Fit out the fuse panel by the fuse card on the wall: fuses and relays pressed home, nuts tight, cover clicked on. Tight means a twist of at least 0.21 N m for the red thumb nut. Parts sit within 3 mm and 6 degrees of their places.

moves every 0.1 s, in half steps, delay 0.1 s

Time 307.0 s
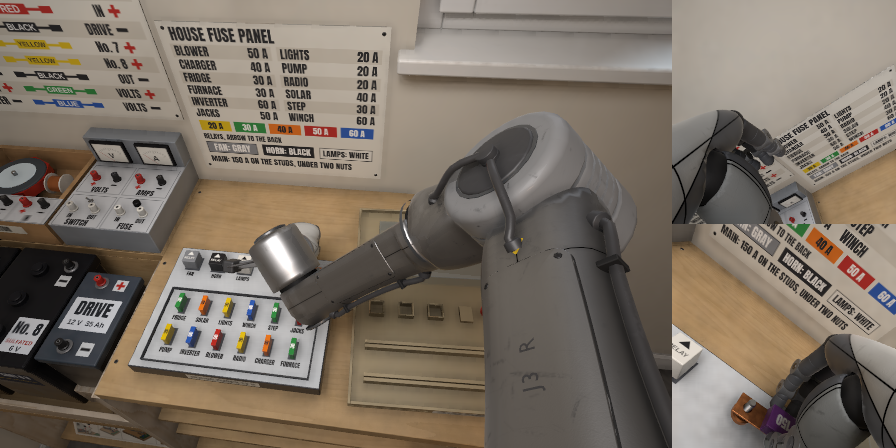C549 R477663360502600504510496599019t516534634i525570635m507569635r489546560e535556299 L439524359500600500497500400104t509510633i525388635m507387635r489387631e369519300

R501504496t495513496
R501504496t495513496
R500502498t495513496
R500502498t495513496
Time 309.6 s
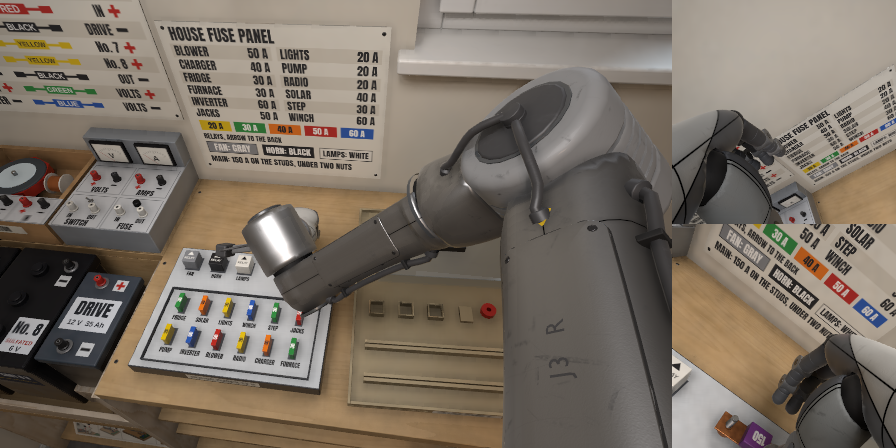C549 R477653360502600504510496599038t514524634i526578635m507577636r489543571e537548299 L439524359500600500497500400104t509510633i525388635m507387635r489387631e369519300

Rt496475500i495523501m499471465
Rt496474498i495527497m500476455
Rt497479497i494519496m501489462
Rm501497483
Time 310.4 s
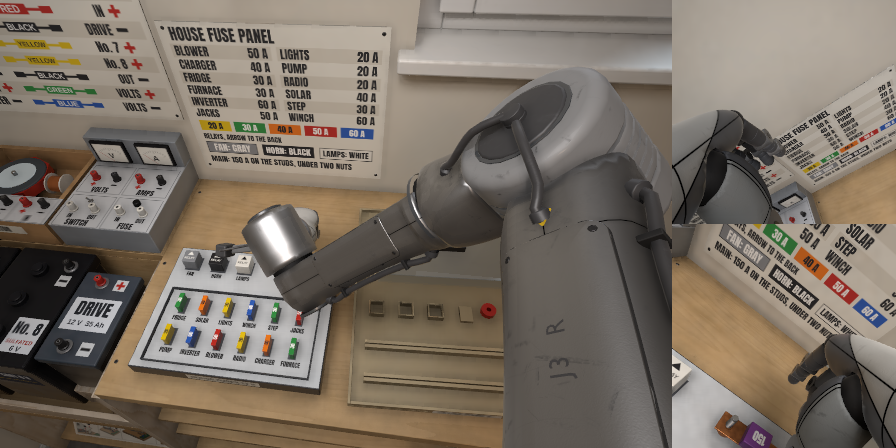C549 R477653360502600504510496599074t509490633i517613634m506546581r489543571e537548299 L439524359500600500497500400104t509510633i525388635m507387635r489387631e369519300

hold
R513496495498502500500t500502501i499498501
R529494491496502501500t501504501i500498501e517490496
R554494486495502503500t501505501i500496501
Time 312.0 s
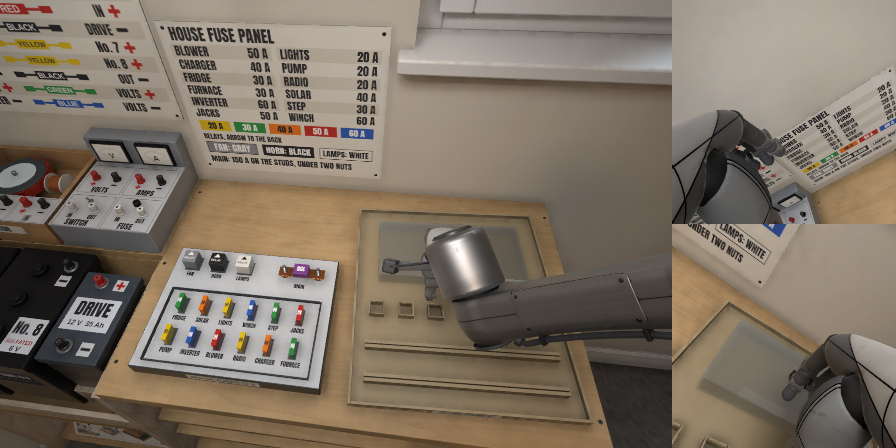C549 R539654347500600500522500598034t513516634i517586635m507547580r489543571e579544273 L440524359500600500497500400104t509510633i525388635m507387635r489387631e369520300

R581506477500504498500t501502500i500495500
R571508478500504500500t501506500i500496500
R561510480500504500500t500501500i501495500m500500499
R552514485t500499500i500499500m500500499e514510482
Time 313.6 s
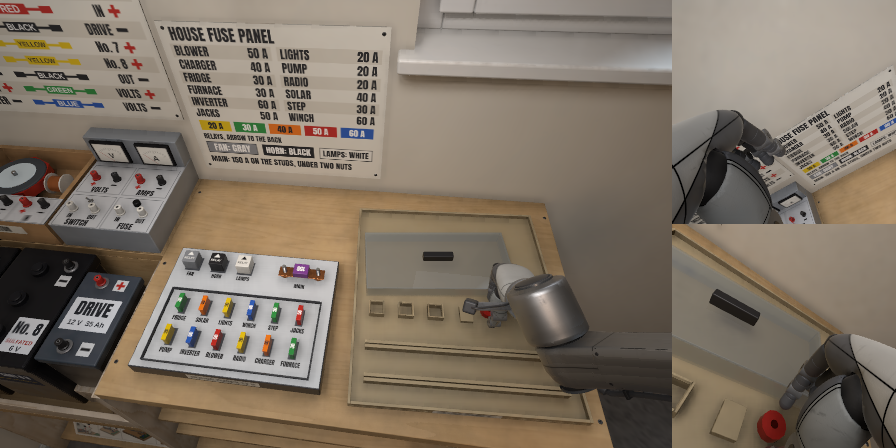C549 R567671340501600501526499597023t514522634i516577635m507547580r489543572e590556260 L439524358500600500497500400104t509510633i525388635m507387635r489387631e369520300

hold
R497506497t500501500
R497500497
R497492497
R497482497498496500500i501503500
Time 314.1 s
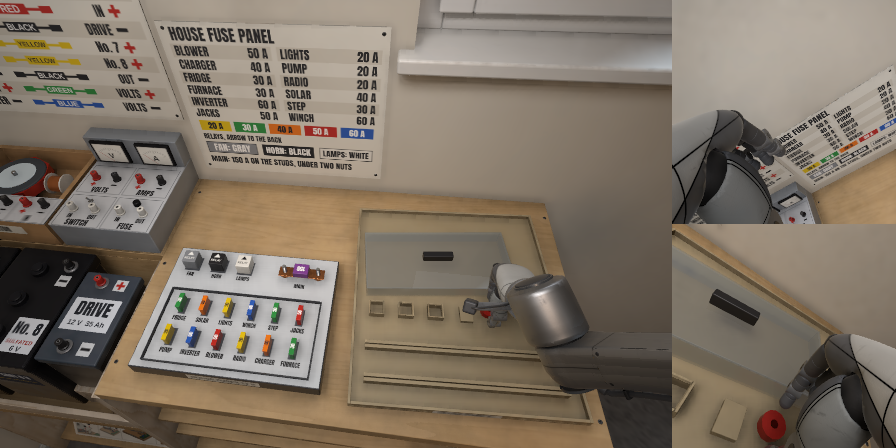C549 R567670340501600500526500597024t514523634i516579636m507547580r489543572e590556260 L440524359500600500497500400104t509510633i525388635m507387635r489387631e369520300

R497480497498494500500
R499486496498492500500i500498500
R497492497500486500500i499497500
R500496498500482500500
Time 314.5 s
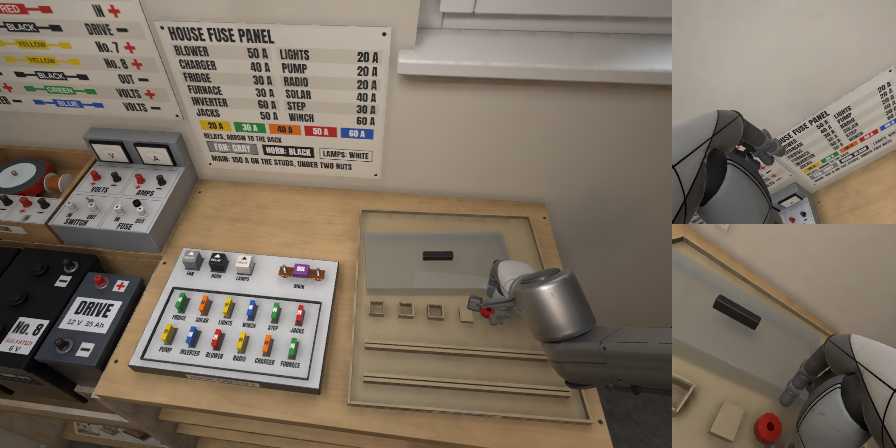C549 R567668340500600499521501598024t514523634i517580636m507547580r489543572e590553259 L439524359500600500497500400104t509510633i525388635m507387635r489387631e369520300

R500498498500476500500
R498498499500472500500
R498498499500468500500
R498496499500466500500
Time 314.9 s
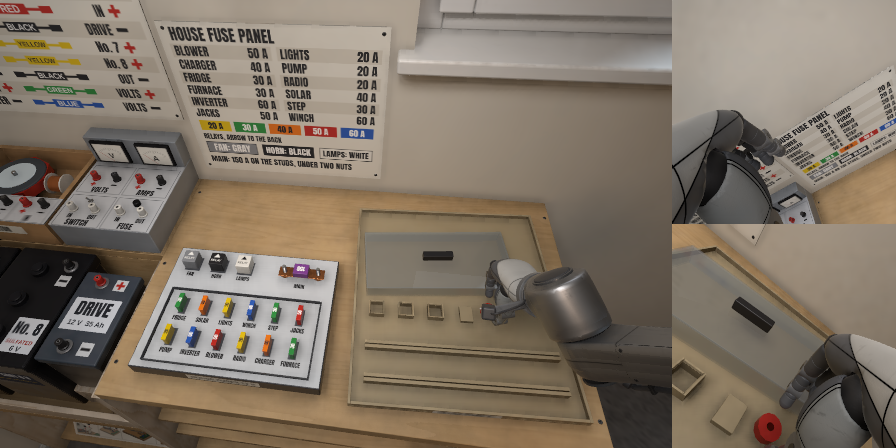C549 R567668340501600499502501600023t514523634i516579636m507547580r489543572e592554257 L440524359500600500497500400104t509510633i525388635m507387635r489387631e369520300

R499496496500464500500
R500496498500462502500
R498498500500460502500
R498500500500460500500
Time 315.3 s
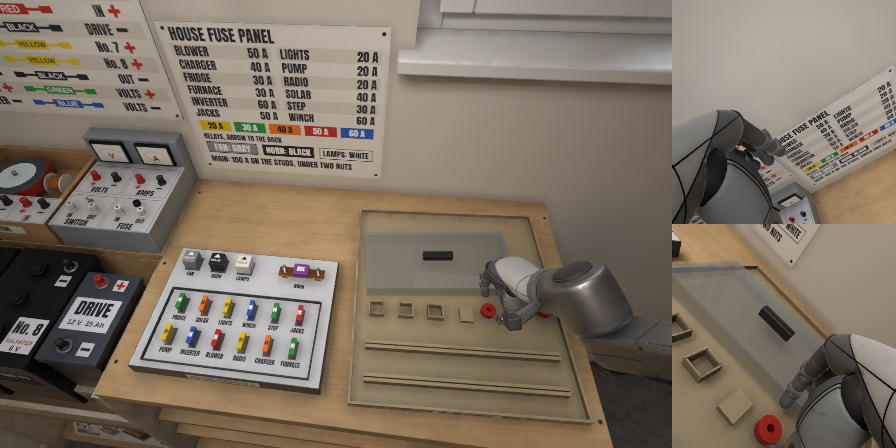C549 R567668340501600499475501597023t514523634i516579636m507547580r489543572e594557254 L439524359500600500497500400104t509510633i525388635m507387635r489387631e369520300

R498498500500464500500
R498498500500466502500
R498498500500468502500
R500498498500472500500
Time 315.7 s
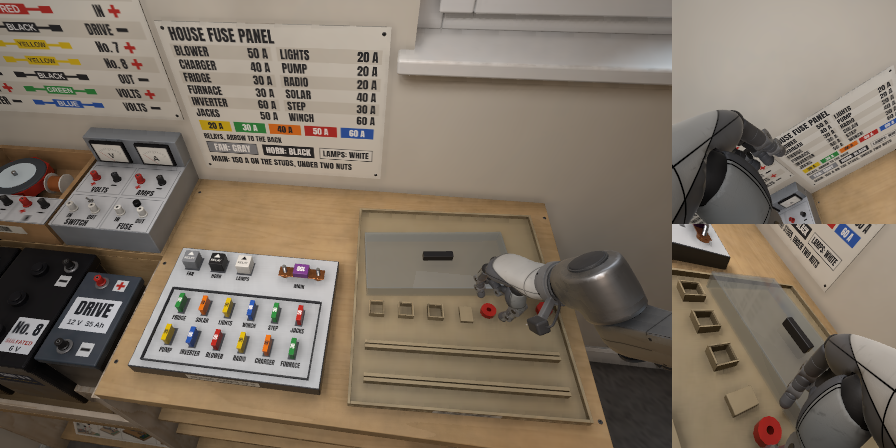C549 R567668340501600500450501587023t514523634i516579636m507547580r489543572e594562252 L439524359500600500497500400104t509510633i525388635m507387635r489387631e369520300

R500496498500476500500
R498500499500480500500e491524506
R498504499500486500500
R498508499500490500500
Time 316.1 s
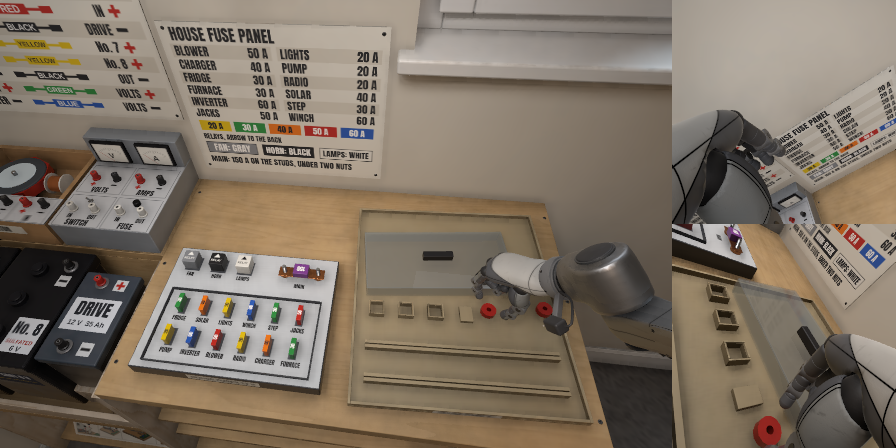C549 R567668340501600500436501577023t514523634i516579636m507547580r489543572e593566253 L439524359500600500497500400104t509510633i525388635m507387635r489387631e369520300

R498512499500490500500
R498514499500492500500
R498510499
R498506499500498500500
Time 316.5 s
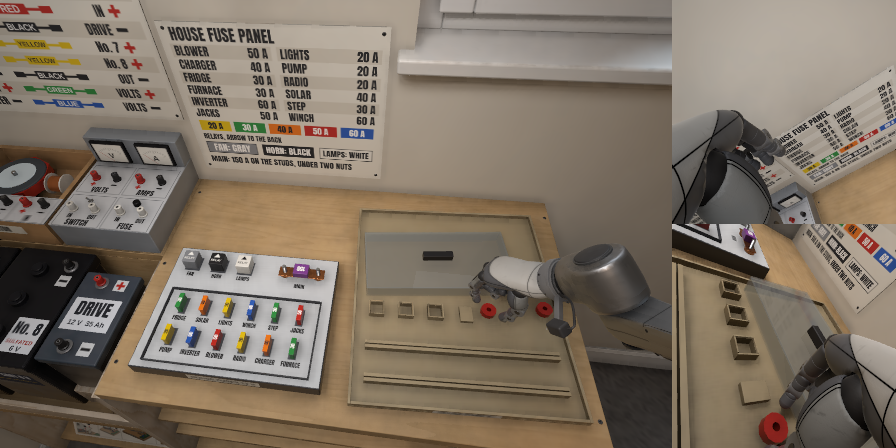C549 R567671340501600500431501573023t514523634i516579636m507547580r489543572e592569254 L439524359500600500497500400104t509510633i525388635m507387635r489387631e369520300

hold
hold
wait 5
R497498497t500503500i500497500
R497500497t500504499i501494499m500500499r500500499
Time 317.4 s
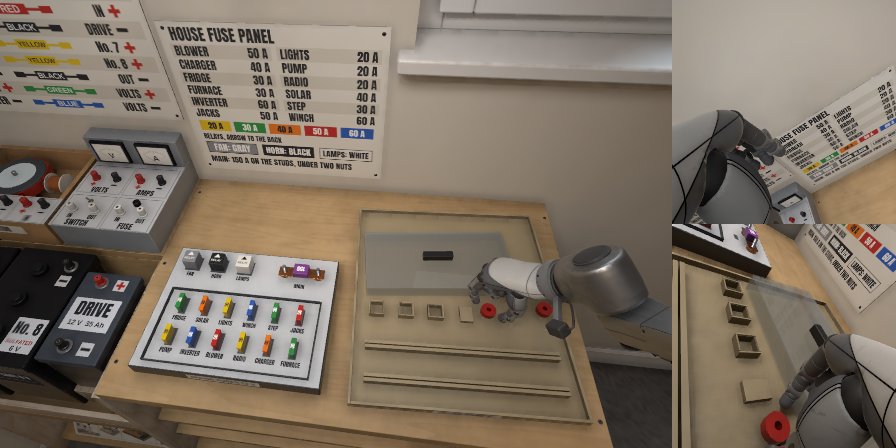C549 R567672340501600500431501572023t514523634i516579636m507547580r489543572e591570254 L439524359500600500497500400104t509510633i525388635m507387635r489387631e369520300

R497502497502500500500t500501500i500497500m500501500r500500499
Ri500498500m500501500
R497500497t500504500i500495499m500500499
Rt500501500i500499500m500500501r500500501
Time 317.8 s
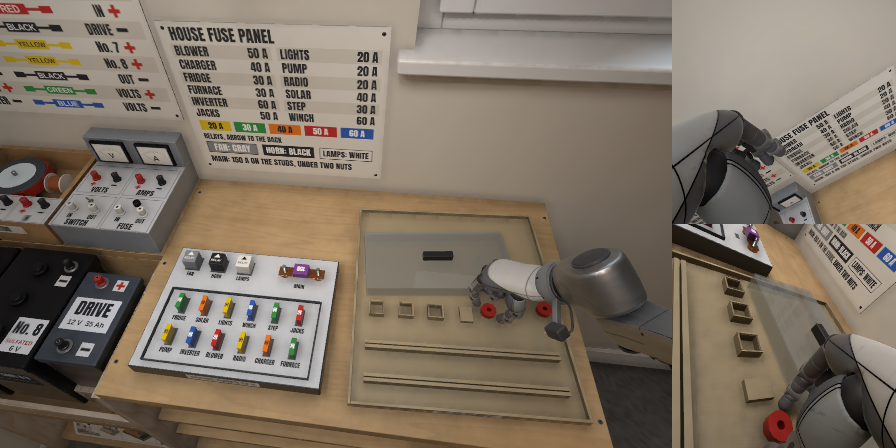C549 R566673340501600501431500572020t514525634i516575636m507547580r489543571e591571254 L440524359500600500497500400104t509510633i525388635m507387635r489387631e369520300

R498498499t501503500i500497500m500500501
Rt501504500i500497500m500500501
Ri500495500
Rt501504500i500495500
Rt500502499i500496499r500500499
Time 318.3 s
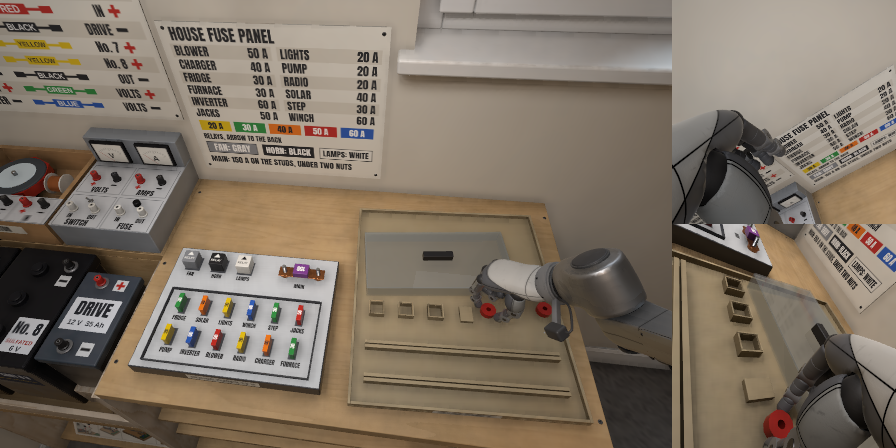C549 R566673340501600501431500572013t515530634i517571636m507547580r489543572e591571254 L439524359500600500497500400104t509510633i525388635m507387635r489387631e369520300

Rt500507498i501492497m500500497r500500497
Rt501512497i502488496
Rt501513497m500500496r500500497
Rt501513497m500500497r500500497
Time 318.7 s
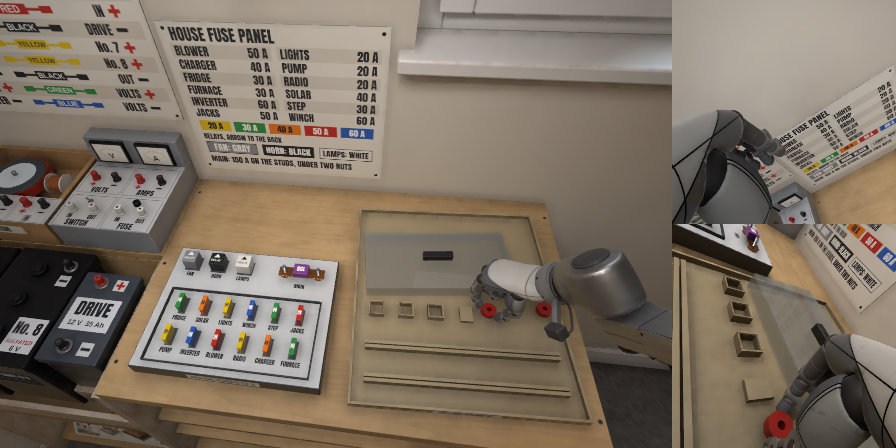C549 R566673340501600501431500572012t515530634i517569635m507547578r489543569e591571254 L440524359500600500497500400104t509510633i525388635m507387635r489387631e369520300

Rt501513497m500500497r500500497
Rt501512497m500500497r500500497
Rt501512497m500500497r500501497
Rt501512497i501489497m500500497r500501497
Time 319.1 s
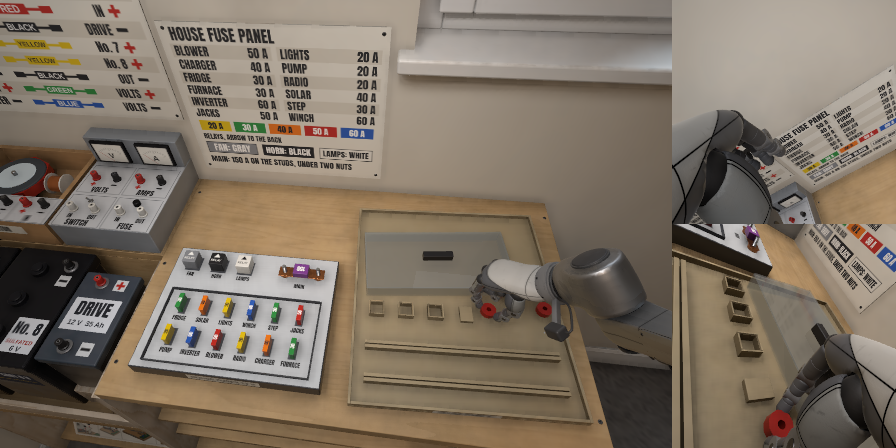C549 R566673340501600501431500572011t515531634i517569635m507547574r489544565e591571254 L440524359500600500497500400104t509510633i525388635m507387635r489387631e369520300

Rt501512497m500500497r500501497
Rt501512497m500500497r500501497
R499490496t501512497m500500497
R497480497t501512497m500501497r500501499
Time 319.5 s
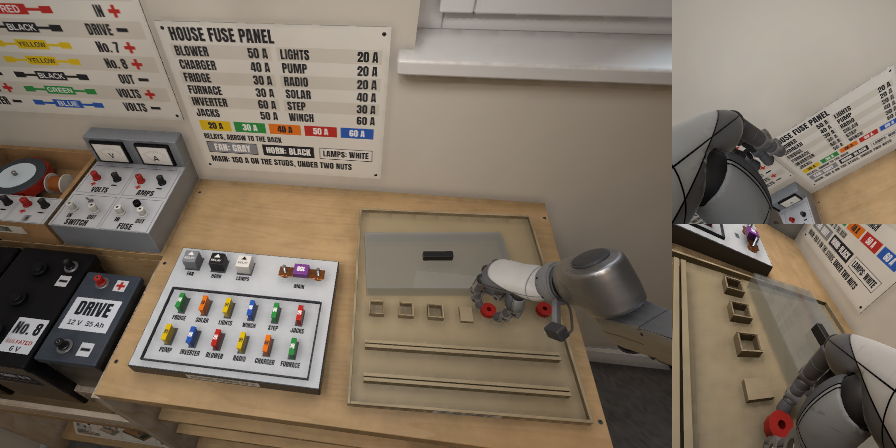C549 R566673340501600501431500572011t515531634i517569635m507548570r489545561e591571254 L440524359500600500497500400104t509510633i525388635m507387635r489387631e369520300

R497470497t501512497r500502499
R499460496t501512497
R493440498500502500500t501512497
R480414501500506500500t501512497
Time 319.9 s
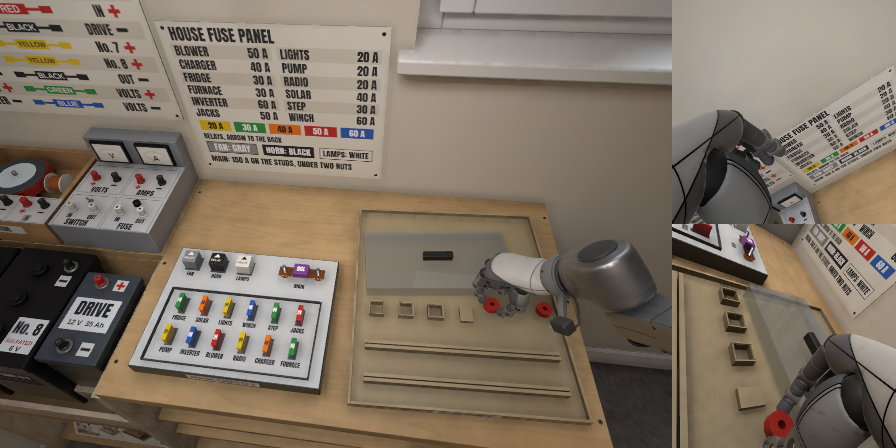C549 R566666340501600501431500572012t515531634i516569635m507548568r489547560e593567253 L440524359500600500497500400104t509510633i525388635m507387635r489387631e369520300

R468408504500510500500t501512497
R462428505498512500500t501512497
R454456507498512500500t501512497
R448476507500514500500t501512497
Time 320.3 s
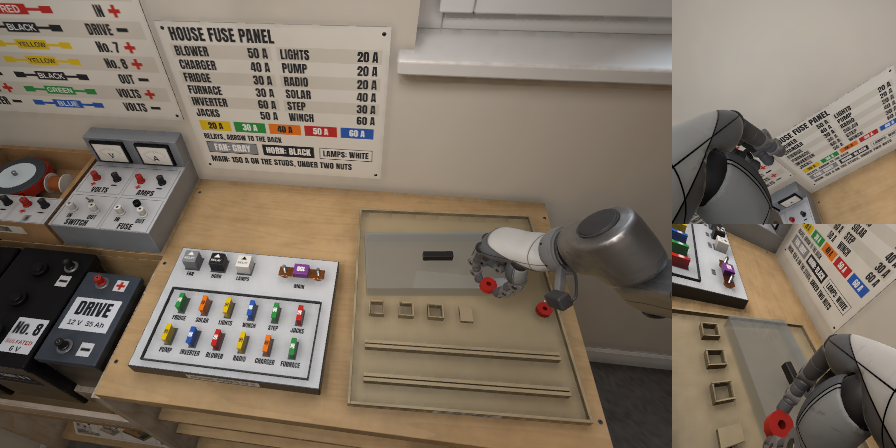C549 R560650341501600501437500577012t515531634i516569635m507548568r489547560e595552253 L439524359500600500497500400104t509510633i525388635m507387635r489387631e369520300

R440490509500516500500t501512497
R433494513500518500500t500512497
R425494515498518500500t500512497
R419494514500520500500t500512497
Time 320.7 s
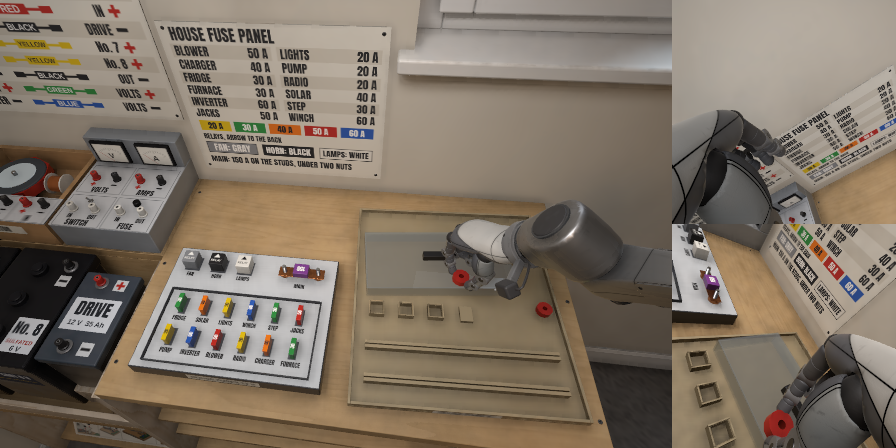C549 R547649344501600500447500585012t515531634i516569635m507548568r489547560e591546259 L440524359500600500497500400104t509510633i525388635m507387635r489387631e369520300

R413494514500522500500t500512497
R407492517500524498500t500512497
R404492520500524498500t500512497
R402490519501524498500t500512497
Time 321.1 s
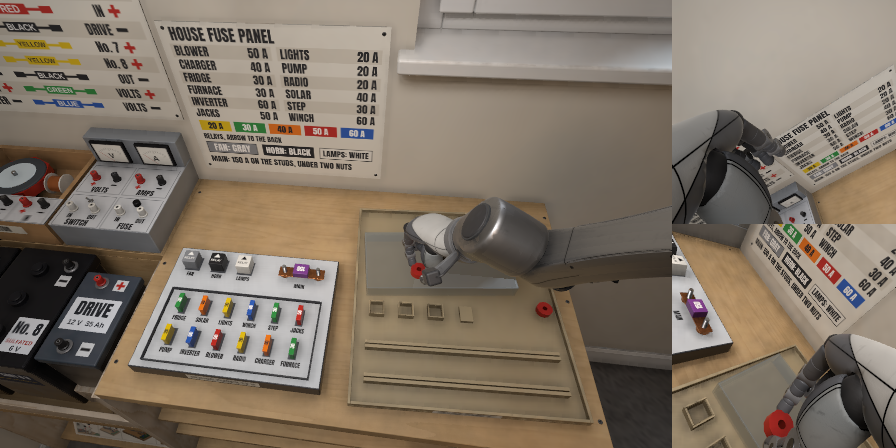C549 R529648348501600500462501592012t515531634i516569635m507548568r489547560e578535274 L439524359500600500497500400104t509510633i525388635m507387635r489387631e369520300

R403492516501524498500t500512497e406474567
R405496516500524498500t500512497e417494554
R407500515500524498500t500512497e425510546
R407498517502522500500t500512497e432518540
